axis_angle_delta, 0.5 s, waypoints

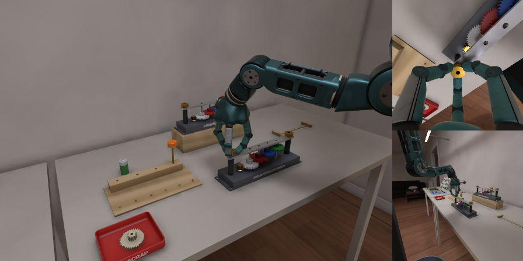R 396 177 907, 0 0 -100, -96 -30 0, 21, tips 0 -18 151, 17 10 151, -17 10 152. Base. Camera -151 546 1257, 83 -39 -40, -44 -90 -3

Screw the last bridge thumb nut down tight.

position: 0.0 0.0 0.1; rotation: 0.00 0.00 -1.00 29.4; gripper: 0.5; thumb: 0.0 2.5 -1.5; index: -3.1 -1.8 -2.3; middle: 3.1 -1.8 -2.3
base: 0.0 0.0 0.0
